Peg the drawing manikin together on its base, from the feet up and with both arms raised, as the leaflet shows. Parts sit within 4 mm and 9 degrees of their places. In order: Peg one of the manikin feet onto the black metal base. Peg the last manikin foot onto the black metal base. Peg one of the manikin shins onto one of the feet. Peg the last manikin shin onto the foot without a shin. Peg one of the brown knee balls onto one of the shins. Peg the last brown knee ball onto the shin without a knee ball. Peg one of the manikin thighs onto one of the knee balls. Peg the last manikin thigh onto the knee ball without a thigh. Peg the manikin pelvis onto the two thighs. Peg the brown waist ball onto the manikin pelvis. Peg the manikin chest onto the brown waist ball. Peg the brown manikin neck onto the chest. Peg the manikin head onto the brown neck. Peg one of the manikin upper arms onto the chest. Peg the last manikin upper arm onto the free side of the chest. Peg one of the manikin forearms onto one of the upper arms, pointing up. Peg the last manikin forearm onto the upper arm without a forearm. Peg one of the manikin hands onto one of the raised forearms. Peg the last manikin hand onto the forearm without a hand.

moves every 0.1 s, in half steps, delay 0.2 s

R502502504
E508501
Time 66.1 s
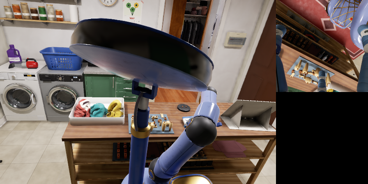C527 R597652430502600501402502483142t500418647i571541647m429541647e558591364

R501504506 E528503
E557507
E589510
E617513
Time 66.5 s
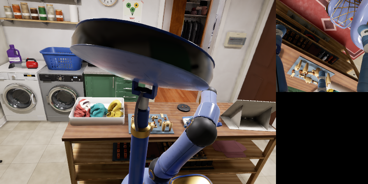C527 R597652430502600501402502483142t500418647i571541647m429541647e558591364

E638516
E649517
E652518
E645517
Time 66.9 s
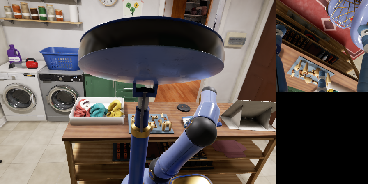C527 R597652430502600501402502483142t500418647i571541647m429541647e558591364

E628515
E602512
E570508
hold
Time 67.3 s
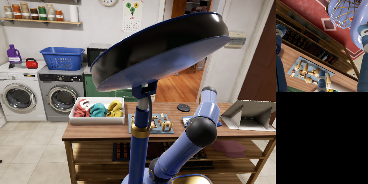C527 R597652430502600501402502483142t500418647i571541647m429541647e558591364

hold
hold
hold
hold
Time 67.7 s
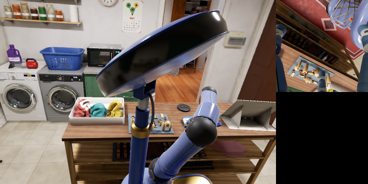C527 R597652430502600501402502483142t500418647i571541647m429541647e558591364

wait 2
E495501
E475506
E443514
E411521
E388527
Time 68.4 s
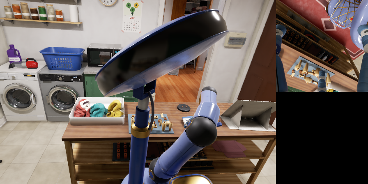C527 R597652430502600501402502483142t500418647i571541647m429541647e558591364

E382528
E395525
E424518
hold
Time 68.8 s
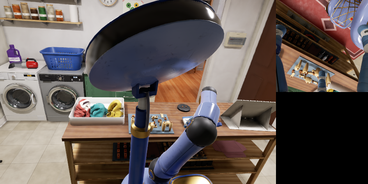C527 R597652430502600501402502483142t500418647i571541647m429541647e558591364

hold
hold
hold
hold
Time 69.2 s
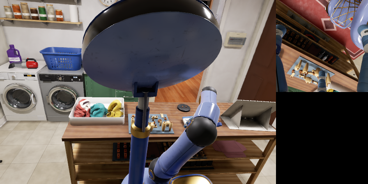C527 R597652430502600501402502483142t500418647i571541647m429541647e558591364

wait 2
B500501500
B501504500
B502509499
B503515498
B504520498
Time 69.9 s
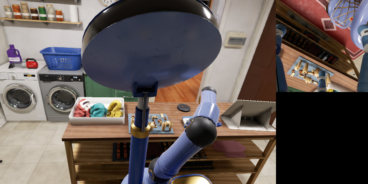C527 R596652430502600501402502483142t500418647i571541647m429541647e557591364

B505525498
B506530497
B507535497
B508539497
